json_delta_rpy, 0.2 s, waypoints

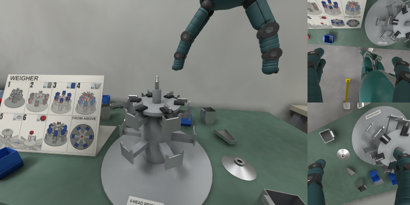R 436 54 316, 0 0 -100, 0 100 0, 126, tips 0 -75 146, 12 74 147, -12 74 147. L 276 405 438, 5 -8 -100, 38 -92 10, 126, tips 0 75 145, 12 -74 147, -12 -74 147. Base. Head 30 21. Camera 188 47 321, 81 47 -36, 50 -87 0

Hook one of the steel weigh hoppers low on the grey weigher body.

{"right": {"position": {"x": -0.2, "y": -0.1, "z": 1.4}, "rotation": {"roll": 0.0, "pitch": -0.1, "yaw": 0.0}}, "left": {"position": {"x": 9.5, "y": 3.5, "z": -17.0}, "rotation": {"roll": 1.3, "pitch": 0.8, "yaw": -0.5}}}
